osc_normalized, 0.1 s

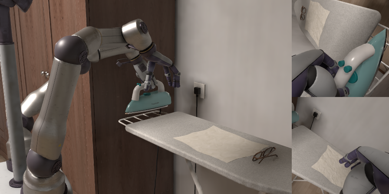R 499 -143 1158, 0 0 -100, 100 9 0, 106, tips 16 -12 136, 28 115 137, 6 116 138, -18 116 134. L 701 330 1034, 46 45 -77, -16 89 42, 15, tips 19 -36 136, 24 -65 137, 6 -70 138, -13 -70 134. Camera -211 -1342 1488, 46 85 -26, 88 -48 -1

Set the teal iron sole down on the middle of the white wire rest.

[0.000, 0.000, 0.000, 0.000, 0.000, 0.000, -1.00, 0.000, 0.000, 0.000, 0.000, 0.000, 0.000, 0.000, 0.000, 0.000, 0.000, 0.000, 0.000, 0.000, 0.002, -0.008, 0.000, 0.000, 0.000, 0.98, 0.000, 0.000, 0.000, 0.000, 0.000, 0.000, 0.000, 0.000, 0.000, 0.000, 0.000, 0.000]
